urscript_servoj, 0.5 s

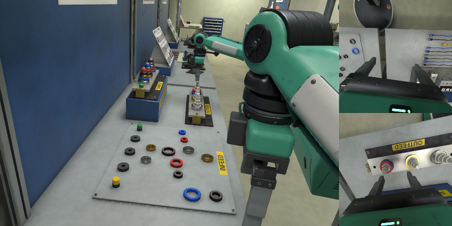R joints 81 78 -69 73 84 -101 -15, 532 -695 157, -1 -1 -100, -16 99 -1, 65. L joints 121 86 -82 133 -60 115 -125, 320 387 294, 0 -1 -100, 0 100 -1, 110. Torso joints 605. Camera 380 703 537, 19 -90 -40, -97 -24 7
servoj([1.4059, 1.3624, -1.1969, 1.2813, 1.4685, -1.7676, -0.2565]) # right
rq_move(104) # right
servoj([2.1070, 1.4962, -1.4308, 2.3239, -1.0411, 2.0087, -2.1872]) # left
rq_move(0) # left
set_torso([0.605])

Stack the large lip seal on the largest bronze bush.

servoj([1.3964, 1.3426, -1.1994, 1.6036, 1.5323, -1.7798, 0.0909]) # right
rq_move(94) # right
